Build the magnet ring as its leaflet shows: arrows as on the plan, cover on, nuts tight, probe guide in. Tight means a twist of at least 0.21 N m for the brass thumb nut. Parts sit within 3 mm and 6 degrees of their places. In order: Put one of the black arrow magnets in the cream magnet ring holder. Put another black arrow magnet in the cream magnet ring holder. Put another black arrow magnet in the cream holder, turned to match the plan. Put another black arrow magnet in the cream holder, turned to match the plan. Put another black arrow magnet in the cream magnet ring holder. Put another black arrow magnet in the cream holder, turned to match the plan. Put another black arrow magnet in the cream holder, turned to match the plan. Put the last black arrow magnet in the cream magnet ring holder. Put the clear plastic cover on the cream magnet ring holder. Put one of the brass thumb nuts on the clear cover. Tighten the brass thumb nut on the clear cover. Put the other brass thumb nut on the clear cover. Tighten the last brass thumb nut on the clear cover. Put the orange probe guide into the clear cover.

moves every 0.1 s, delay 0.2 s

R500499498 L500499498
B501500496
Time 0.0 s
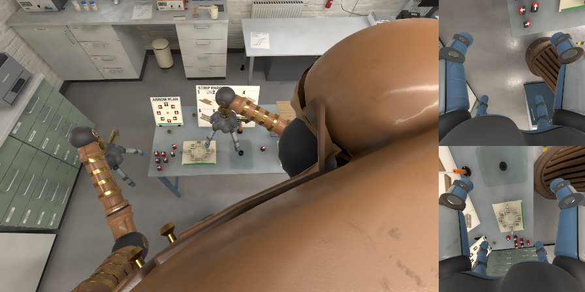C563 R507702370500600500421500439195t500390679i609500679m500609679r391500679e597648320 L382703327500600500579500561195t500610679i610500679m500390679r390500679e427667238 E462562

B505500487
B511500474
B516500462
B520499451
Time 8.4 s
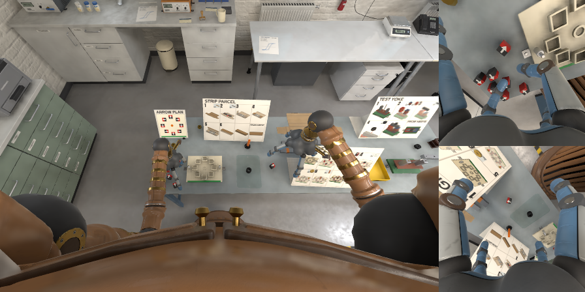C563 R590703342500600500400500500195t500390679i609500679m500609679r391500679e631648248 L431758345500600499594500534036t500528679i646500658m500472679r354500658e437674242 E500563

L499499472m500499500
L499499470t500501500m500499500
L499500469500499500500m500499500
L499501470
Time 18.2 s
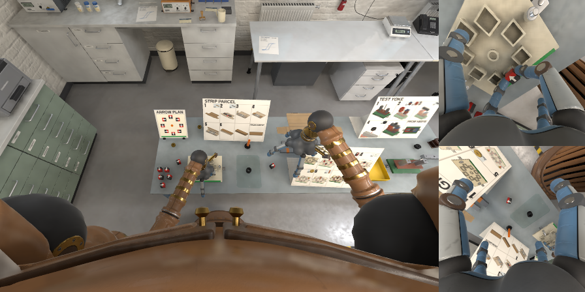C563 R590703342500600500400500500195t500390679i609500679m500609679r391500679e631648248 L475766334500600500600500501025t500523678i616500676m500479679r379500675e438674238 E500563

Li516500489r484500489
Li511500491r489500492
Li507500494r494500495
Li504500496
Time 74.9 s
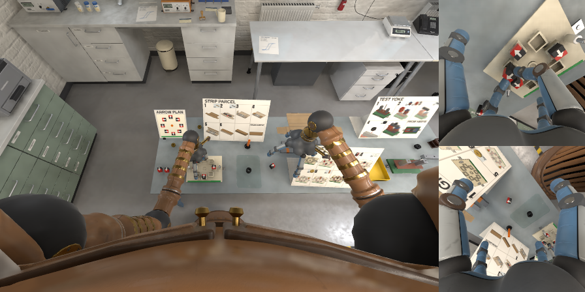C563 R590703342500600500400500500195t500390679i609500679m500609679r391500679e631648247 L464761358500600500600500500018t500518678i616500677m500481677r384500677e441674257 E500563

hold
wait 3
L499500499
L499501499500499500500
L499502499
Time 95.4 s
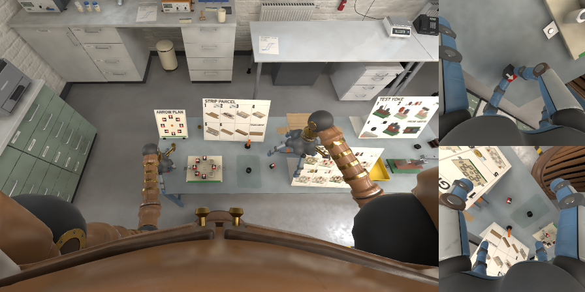C563 R590702342500600500400500500195t500390679i609500679m500609679r391500679e631648248 L415769344500600500600500506018t500519678i638500665m500481678r359500662e436674244 E500563

Li492500505r508500505
hold
hold
L500499499i495500503r506500503
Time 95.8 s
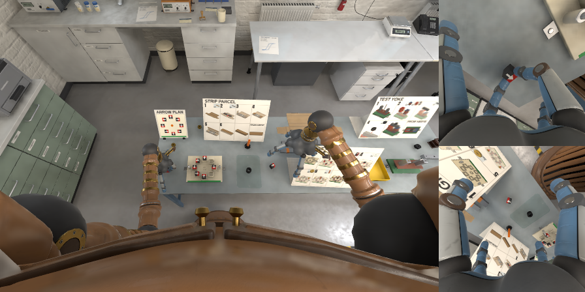C563 R590702342500600500400500500195t500390679i609500679m500609679r391500679e631648248 L415769344500600500600500506018t500519677i631500670m500481678r369500670e436674244 E500563

L500498499i495500503r507500504
L499495499
L499493499r505500503
L499491499
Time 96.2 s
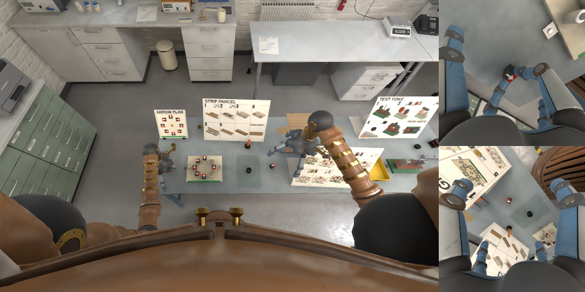C563 R590702342500600500400500500195t500390679i609500679m500609679r391500679e631648248 L415768344500600500600500506018t500519677i623500675m500481678r378500674e436674244 E500563

L500489498
L500486499
L499483499500501500500
L500480499500503500500
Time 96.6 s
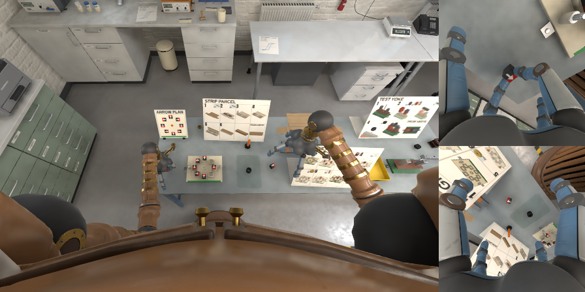C563 R590702342500600500400500500195t500390679i609500679m500609679r391500679e631648248 L415764344500600500600500506018t500519677i622500675m500481678r382500677e436674243 E500563

L501479499500505500500
L506479499500508500500
L513480498500512500500
L519485497500515500500
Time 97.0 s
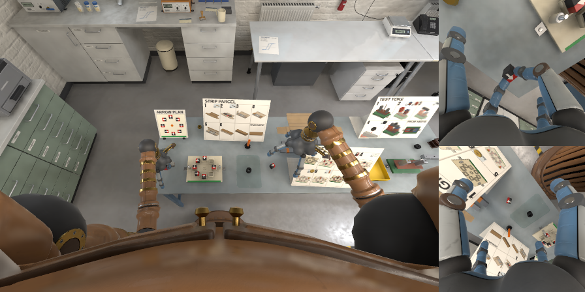C563 R590703342500600500400500500195t500390679i609500679m500609679r391500679e631648248 L416756344500600500600500501018t500519677i622500675m500481678r382500677e436674242 E500563

L525493497499516500500e496499497
L528498496499517500500
L529499496500518500500
L529499496500518499500
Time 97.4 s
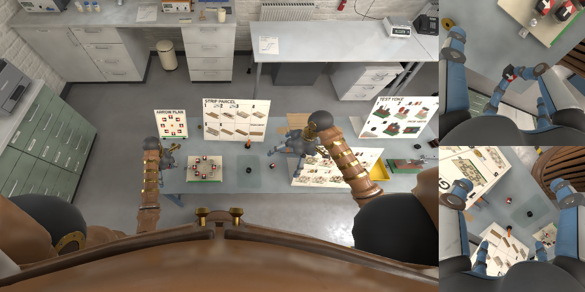C563 R590702342500600500400500500195t500390679i609500679m500609679r391500679e631648248 L426750343500600500597500476018t500519677i622500675m500481678r382500677e434674239 E500563

L530499497500518499500
L529499497500518500500
L529500496500518500500
L529500496500518499500
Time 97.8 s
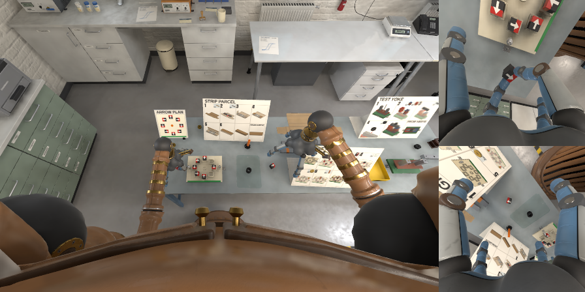C563 R590703342500600500400500500195t500390679i609500679m500609679r391500679e631648248 L438750342500600500588500453018t500519677i622500675m500481678r382500677e434674238 E500563

L530499497500518499500
L529499497500518499500
L529500497500518499500
L529500497500518500500
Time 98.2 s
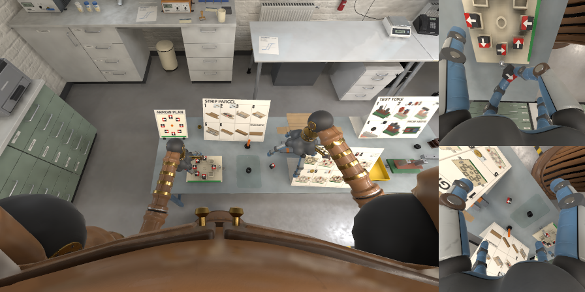C563 R590703342500600500400500500195t500390679i609500679m500609679r391500679e631648248 L453750341500600500569500428018t500519677i622500675m500481678r382500677e434674238 E500563

L529499497500518500500
L529499497500518499500
L529499496500518499500
L527500496500518500500
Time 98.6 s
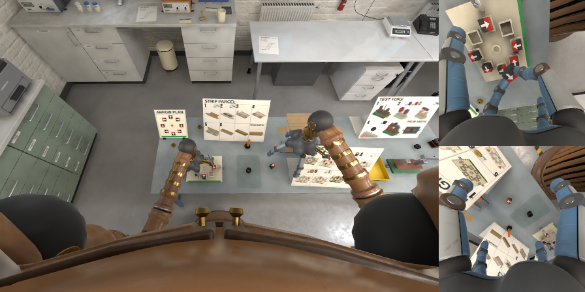C563 R590703342500600500400500500195t500390679i609500679m500609679r391500679e631648248 L465750340499600500549500413018t500519677i622500675m500481678r382500677e434674240 E500563

L527501496500518500500
L524505497500516499500
L519510497500514499500
L513513497500512499500
